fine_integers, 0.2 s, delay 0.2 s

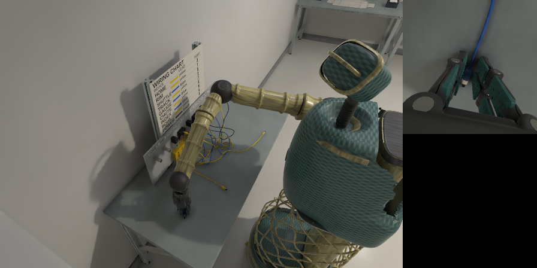R 572 351 24, -1 0 -100, -89 -45 1, 20. Base. Camera 192 824 1109, 35 -63 -70, -90 -44 -5
57232,35138,2438,26694,-16437,-41,2034,0,0,0

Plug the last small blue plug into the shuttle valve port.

57298,35040,1424,26693,-16454,-46,16,0,2,-1
